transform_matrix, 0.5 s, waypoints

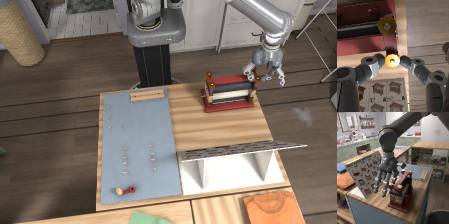R 485 441 195, 0 0 -100, 18 98 0, 24, tips 0 -26 176, 30 94 177, 0 21 178, -30 95 176. Base. Camera 1158 -5 1055, -54 4 -84, 13 99 -4
matrix: -0.985 0.175 0.000 0.485 0.175 0.985 0.001 0.441 0.001 0.001 -1.000 0.195; gripper: 0.024; thumb: 0.000 -0.026 0.176; index: 0.030 0.094 0.177; middle: 0.000 0.021 0.178; ring: -0.030 0.095 0.176
base: 0.000 0.000 0.000

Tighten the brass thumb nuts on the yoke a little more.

matrix: -0.985 0.175 -0.001 0.485 0.175 0.985 0.000 0.440 0.001 0.000 -1.000 0.195; gripper: 0.032; thumb: 0.000 -0.029 0.176; index: 0.030 0.107 0.170; middle: 0.000 0.027 0.178; ring: -0.030 0.107 0.170
